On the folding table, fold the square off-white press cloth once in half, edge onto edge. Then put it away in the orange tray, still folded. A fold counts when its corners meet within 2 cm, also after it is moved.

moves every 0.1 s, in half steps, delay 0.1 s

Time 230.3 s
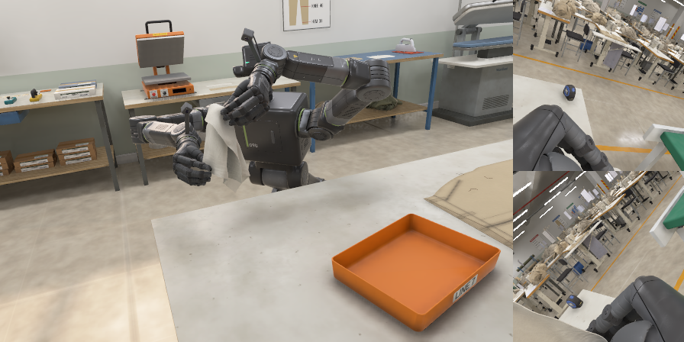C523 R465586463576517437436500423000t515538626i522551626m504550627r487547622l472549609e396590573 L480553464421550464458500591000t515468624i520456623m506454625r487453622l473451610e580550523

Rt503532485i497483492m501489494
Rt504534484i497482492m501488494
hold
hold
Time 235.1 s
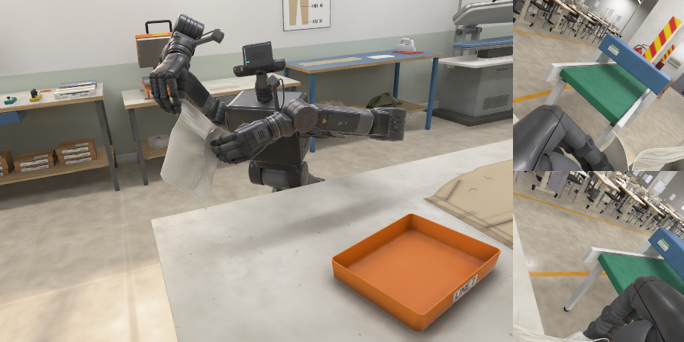C523 R448552481501598481459483411000t515541625i523548625m506548626r487547622l472549609e427541579 L470574470412534532534500594000t514468623i520456623m506454625r487453622l473451610e589580512

hold
hold
hold
hold
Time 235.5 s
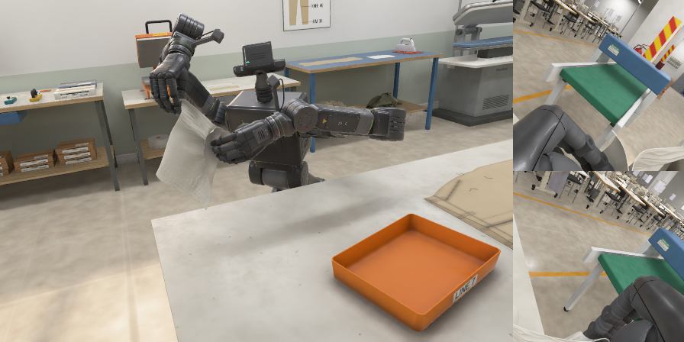C523 R448552481501598481459483411000t515541625i523548625m506548626r487547622l472549609e427541579 L470574470412534532534500594000t514468623i520456623m506454625r487453622l473451610e589580512

hold
hold
hold
hold
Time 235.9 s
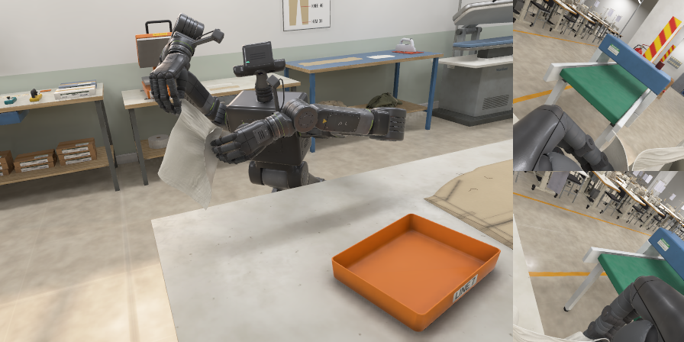C523 R448552481501598481459483411000t515541625i523548625m506548626r487547622l472549609e427541579 L470574470412534532534500594000t514468623i520456623m506454625r487453622l473451610e589580512

hold
hold
hold
hold
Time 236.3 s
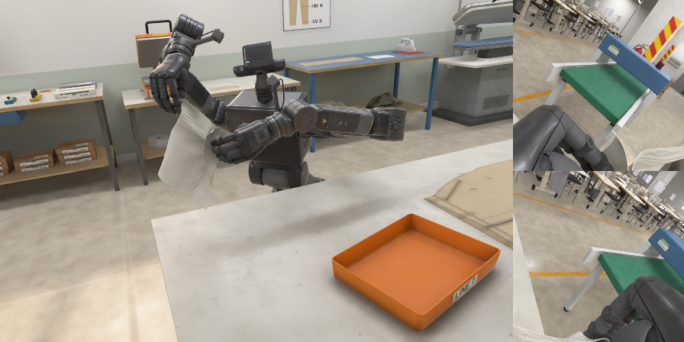C523 R448552481501598481459483411000t515541625i523548625m506548626r487547622l472549609e427541579 L470574470412534532534500594000t514468623i520456623m506454625r487453622l473451610e589580512

hold
hold
hold
hold
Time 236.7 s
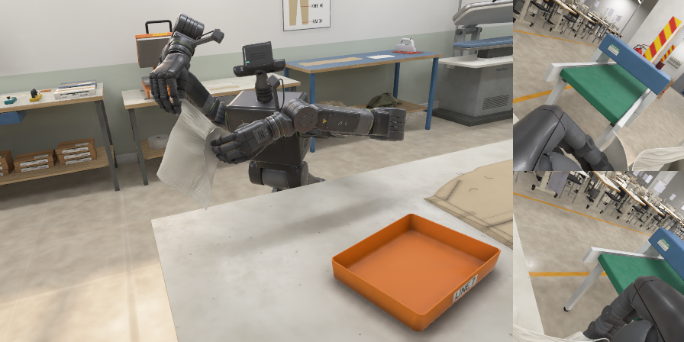C523 R448552481501598481459483411000t515541625i523548625m506548626r487547622l472549609e427541579 L470574470412534532534500594000t514468623i520456623m506454625r487453622l473451610e589580512

hold
hold
hold
hold
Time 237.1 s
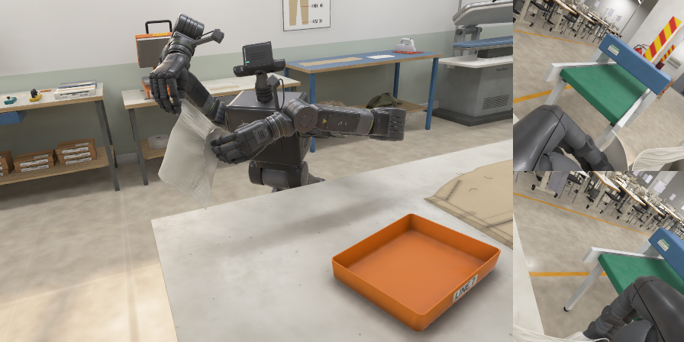C523 R448552481501598481459483411000t515541625i523548625m506548626r487547622l472549609e427541579 L470574470412534532534500594000t514468623i520456623m506454625r487453622l473451610e589580512

hold
hold
hold
hold
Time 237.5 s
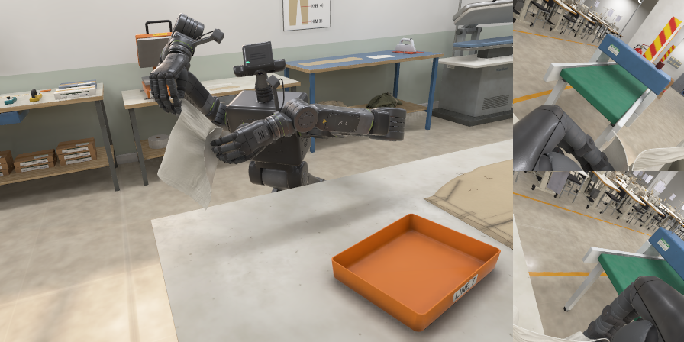C523 R448552481501598481459483411000t515541625i523548625m506548626r487547622l472549609e427541579 L470574470412534532534500594000t514468623i520456623m506454625r487453622l473451610e589580512

hold
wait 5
L500500502t504474490l500499500
L502504502t503481494i500504498m499501498r500495500l499495500
L502508502t501497499i501488502m499490500r500487501l497485501
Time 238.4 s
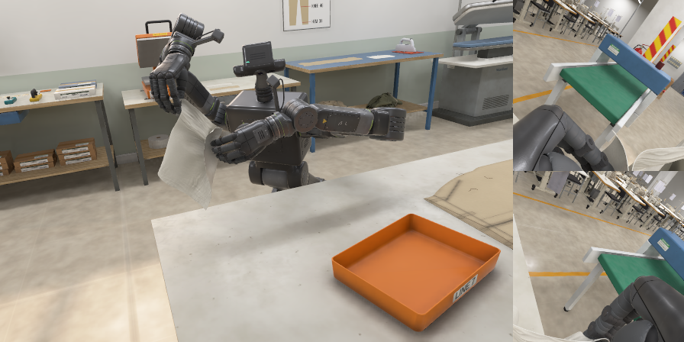C523 R448552481501598481459483411000t515541625i523548625m506548626r487547622l472549609e427541579 L470574470412534532534500594000t514468623i520456624m506454625r487453622l473451609e589580512

L504508501t501508501i500481502m499481500r500476502l498480500
L515508495t500512501i500480501r500484500l500485500e511504504
L529508490i500485500m499488500r501491499l501492499
L540510484t500504501i500492500m500493500r500497498l502495499
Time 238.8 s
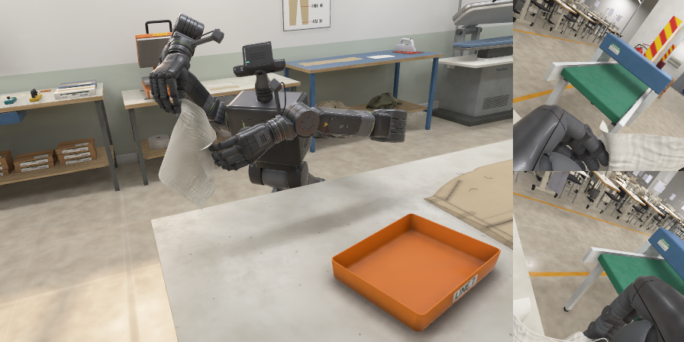C523 R447552481501598481459483411000t515541625i523548625m506548626r487547622l472549609e427541579 L472576470412534532534499594020t515472624i521438625m504437625r487432623l471432610e590581513

L547518482500500502500m500496500
L547528480501500504500
L545538481503500507500
L538542486503500507500
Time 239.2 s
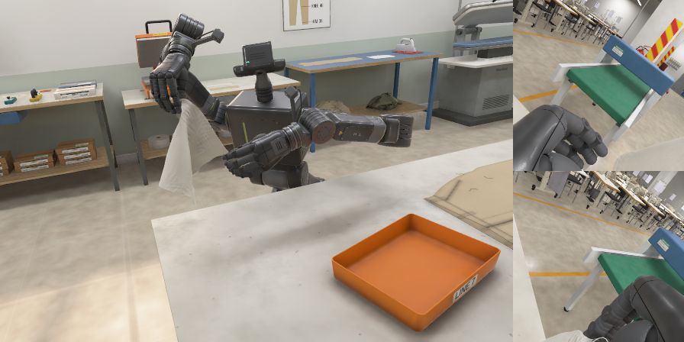C523 R448552481501598481459483411000t515541625i523548625m506548626r487547622l472549609e427541579 L481581465411533532534500594031t515477625i521430625m504430625r487429621l473428609e596586515

L531544488502500509500
L522536492503500507500
L518528494501500504500
L509512498
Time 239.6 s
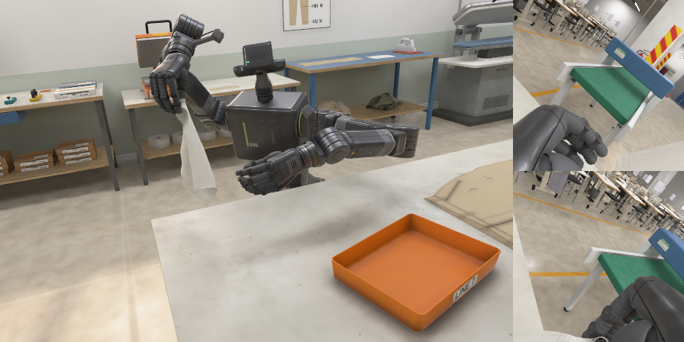C523 R448552481501598481459483411000t515541625i523548625m506548626r487547622l472549609e427541579 L488590462409527533534499594031t515476625i521430625m504430625r487429621l473428609e601594517

L502504500500500502500
hold
hold
L499496504
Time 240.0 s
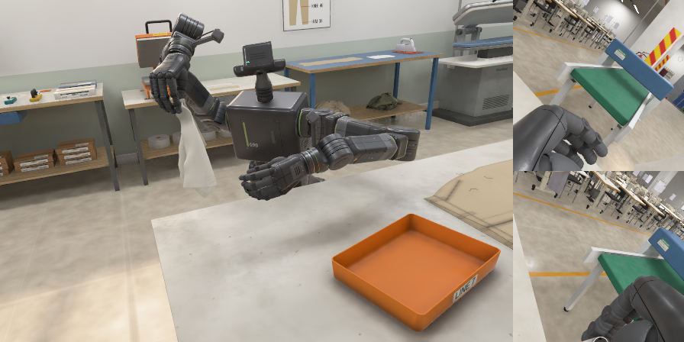C523 R448552481501598481459483411000t515541625i523548625m506548626r487547622l472549609e427541579 L490592461409526533534500594031t515476625i521430625m504430625r487429621l473428609e602596517

hold
L499496504
hold
L499496504
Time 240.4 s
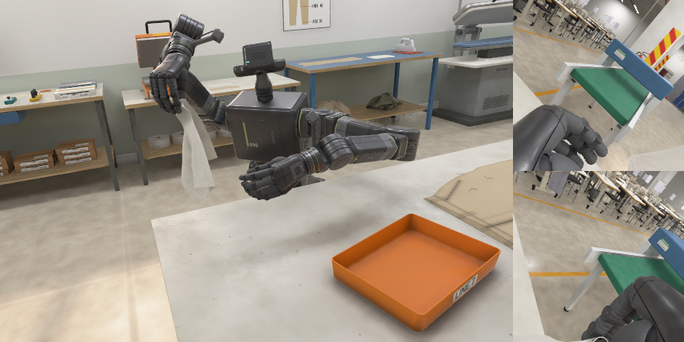C523 R448552481501598481459483411000t515541625i523548625m506548626r487547622l472549609e427541579 L490592461409526533534500594031t515476625i521430625m504430625r487429621l473428609e602596517

hold
L499496504
hold
hold
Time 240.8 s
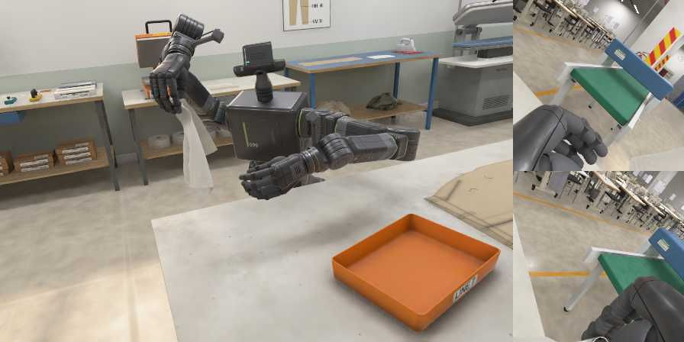C523 R448552481501598481459483411000t515541625i523548625m506548626r487547622l472549609e427541579 L490591462409526533534500594031t515476625i521430625m504430625r487429621l473428609e602596517

hold
hold
hold
hold
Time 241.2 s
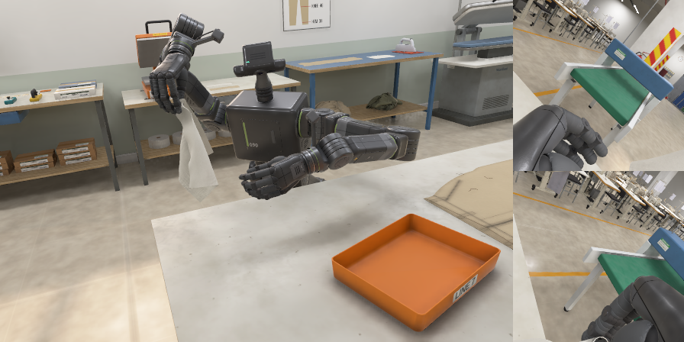C523 R448552481501598481459483411000t515541625i523548625m506548626r487547622l472549609e427541579 L490591462409526533534500594031t515476625i521430625m504430625r487429621l473428609e602596517

hold
hold
hold
hold
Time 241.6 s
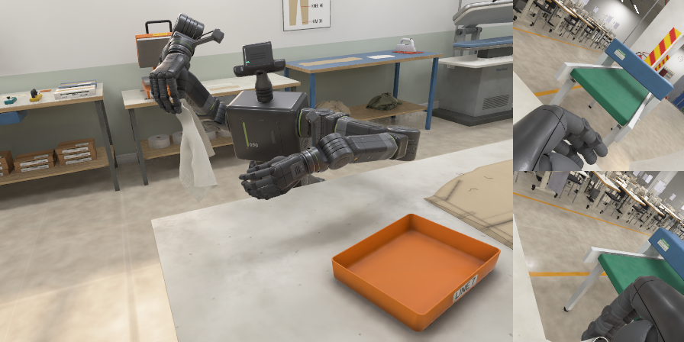C523 R448552481501598481459483411000t515541625i523548625m506548626r487547622l472549609e427541579 L490591462409526533534500594031t515476625i521430625m504430625r487429621l473428609e602596517

hold
hold
hold
hold
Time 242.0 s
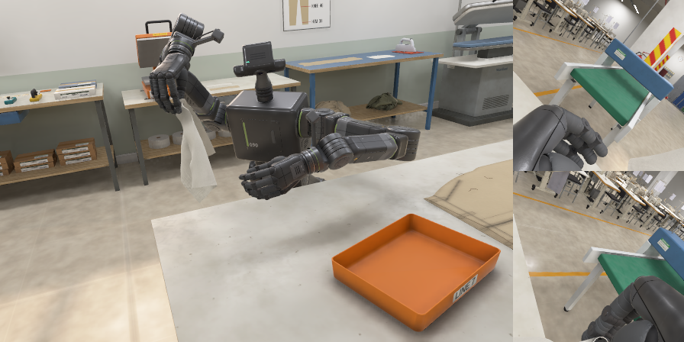C523 R448552481501598481459483411000t515541625i523548625m506548626r487547622l472549609e427541579 L490591462409526533534500594031t515476625i521430625m504430625r487429621l473428609e602596517

hold
hold
hold
hold
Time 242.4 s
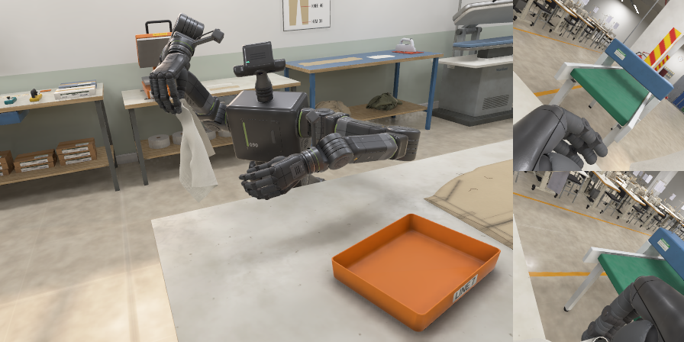C523 R448552481501598481459483411000t515541625i523548625m506548626r487547622l472549609e427541579 L490591462409526533534500594031t515476625i521430625m504430625r487429621l473428609e602596517

hold
hold
hold
hold
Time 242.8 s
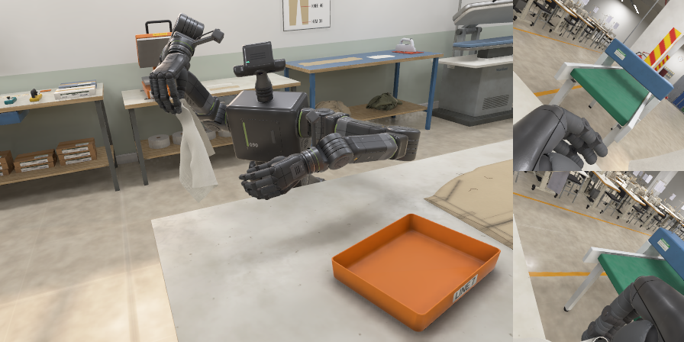C523 R448552481501598481459483411000t515541625i523548625m506548626r487547622l472549609e427541579 L490591462409526533534500594031t515476625i521430625m504430625r487429621l473428609e602596517

hold
hold
hold
hold
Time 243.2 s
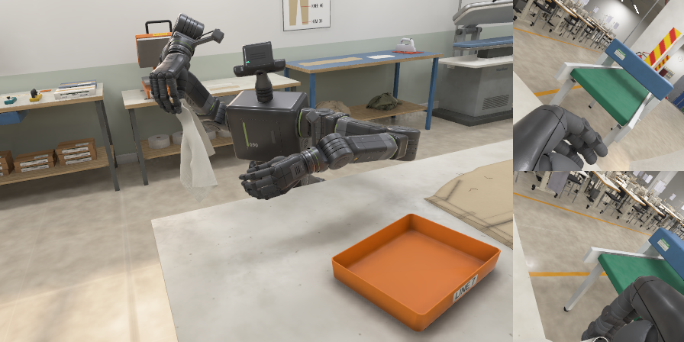C523 R448552481501598481459483411000t515541625i523548625m506548626r487547622l472549609e427541579 L490591462409526533534500594031t515476625i521430625m504430625r487429621l473428609e602596517

hold
hold
hold
hold
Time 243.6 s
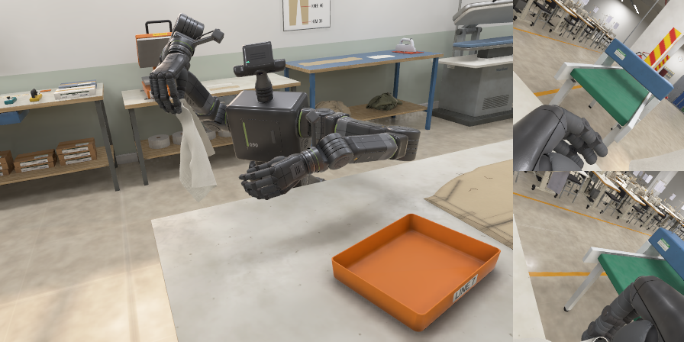C523 R448552481501598481459483411000t515541625i523548625m506548626r487547622l472549609e427541579 L490591462409526533534500594031t515476625i521430625m504430625r487429621l473428609e602596517

hold
hold
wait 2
R501496504499496506500
R505494505497492514500
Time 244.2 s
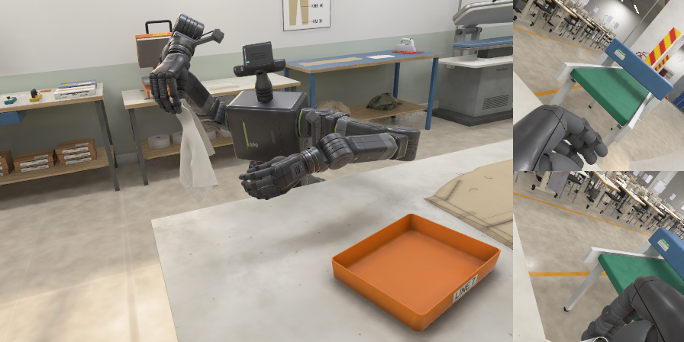C523 R448552481501598481459483410000t515541625i523548625m506548626r487547622l472549609e427541579 L490591462409526533534500594031t515476625i521430625m504430625r487429621l473428609e602596517

R507492506496490518500
R509492506493488521500
R509492506493486523500
R509492506495484525500
